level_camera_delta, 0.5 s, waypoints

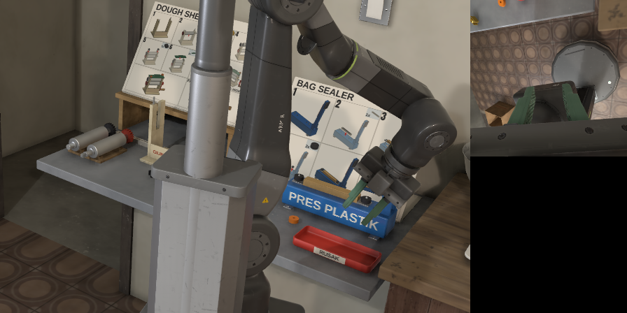R 298 623 1203, -37 90 23, 76 44 -48, 38. Base. Camera 866, 4 40 91, 100 -10 0

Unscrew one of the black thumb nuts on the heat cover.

R476499525504502507500
